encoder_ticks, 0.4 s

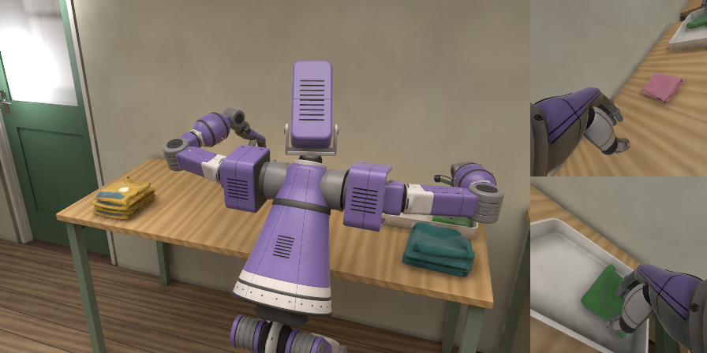R joints 108 77 -80 93 75 -55 20, 552 -425 70, -7 -1 -100, 100 0 -7, 42, tips 15 18 124, 21 75 125, 4 75 125, -13 76 122. L joints 124 82 -78 106 95 -67 -1, 505 350 202, 0 0 -100, -90 43 0, 34, tips 15 -22 125, 21 -71 125, 4 -71 125, -13 -72 122. Torso joints 352. Base. Camera -1116 -365 879, 85 36 -39, 38 -92 -1
3271,2919,1133,3103,2907,1427,2275,42,15,18,124,21,75,125,4,75,125,-13,76,122,3462,2980,1166,3254,3128,1282,2040,34,15,-22,125,21,-71,125,4,-71,125,-13,-72,122,352,0,0,2048

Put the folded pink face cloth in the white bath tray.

3296,2910,1160,3121,2925,1392,2250,42,15,18,124,21,76,125,4,75,125,-13,76,122,3462,2980,1166,3254,3128,1282,2040,34,15,-22,125,21,-71,125,4,-71,125,-13,-72,122,352,0,0,2048
